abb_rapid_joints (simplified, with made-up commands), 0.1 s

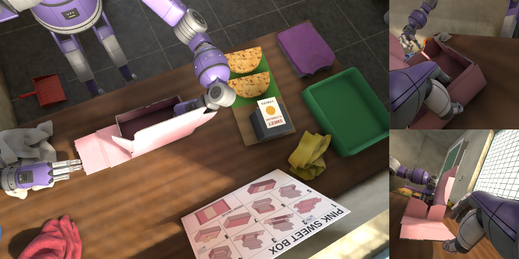R joints 89 63 -70 80 158 -55 -79, 544 -210 115, 6 65 -76, 43 67 60, 46, tips 15 16 124, 23 77 126, 7 77 125, -10 40 67. L joints 83 34 -39 64 -85 97 92, 542 191 31, -1 -11 -99, 29 95 -11, 3, tips 16 -28 124, 23 -49 124, 6 -45 124, -10 -44 56. Torso joints 375. Base. Camera 776 39 843, -20 20 -96, 49 87 8
T_ROB_R: MoveAbsJ [88.6,63.1,-70.0,79.7,158.3,-54.9,-79.3], v10, fine, tool0;
T_ROB_R: g_MoveTo 45.7;
T_ROB_R: Set_thumb [15.2,16.3,124.4];
T_ROB_R: Set_index [23.4,76.9,125.7];
T_ROB_R: Set_middle [6.6,77.1,125.4];
T_ROB_R: Set_ring [-10.2,40.2,66.5];
T_ROB_L: MoveAbsJ [83.0,34.1,-39.3,64.1,-85.5,97.3,92.3], v10, fine, tool0;
T_ROB_L: g_MoveTo 3.3;
T_ROB_L: Set_thumb [15.8,-28.4,124.0];
T_ROB_L: Set_index [23.0,-48.8,123.9];
T_ROB_L: Set_middle [6.0,-44.7,124.3];
T_ROB_L: Set_ring [-10.3,-43.5,56.2];
Set_torso [374.8];
Set_base [0.0,0.0,0.0];

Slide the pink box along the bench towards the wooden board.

T_ROB_R: MoveAbsJ [79.6,62.2,-63.5,80.0,159.2,-53.5,-82.7], v400, fine, tool0;
T_ROB_R: g_MoveTo 45.6;
T_ROB_R: Set_thumb [15.3,16.4,124.4];
T_ROB_R: Set_index [23.4,76.8,125.7];
T_ROB_R: Set_middle [6.6,77.3,125.5];
T_ROB_R: Set_ring [-10.2,40.9,66.1];
T_ROB_L: MoveAbsJ [83.0,34.1,-39.2,64.2,-85.4,97.4,92.3], v10, fine, tool0;
T_ROB_L: g_MoveTo 0.0;
T_ROB_L: Set_thumb [11.6,-64.8,107.1];
T_ROB_L: Set_index [18.8,-33.6,115.6];
T_ROB_L: Set_middle [3.7,-30.5,115.1];
T_ROB_L: Set_ring [-10.1,-42.8,55.8];
Set_base [0.1,0.0,0.0];
